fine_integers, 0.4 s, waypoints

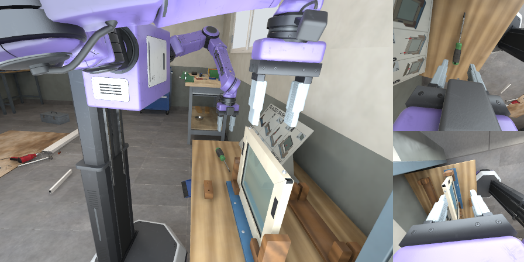R 448 -338 402, 0 0 -100, -99 -15 0, 55. L 392 210 173, 0 -1 -100, -95 -31 0, 50. Base. Camera 353 -678 496, -11 92 -37, 99 13 5
44759,-33828,40198,-23801,20497,-43,5524,39209,20960,17303,25349,-18491,69,4966,0,0,0

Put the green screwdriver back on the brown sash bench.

done
